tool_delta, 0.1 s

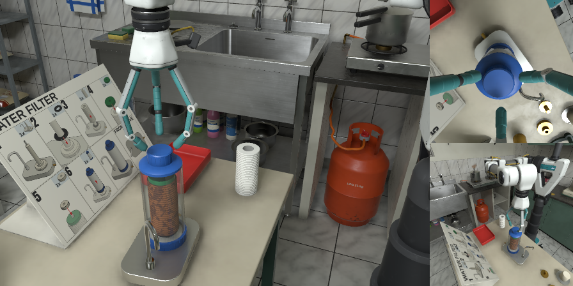R -99 353 634, 0 100 0, 14 0 -99, 55, tips 0 -36 199, 29 16 198, -29 16 198. Camera 618, 0 49 87, 100 0 0

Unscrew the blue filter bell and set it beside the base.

R500500500500500500520t500492501i509506502m491506502
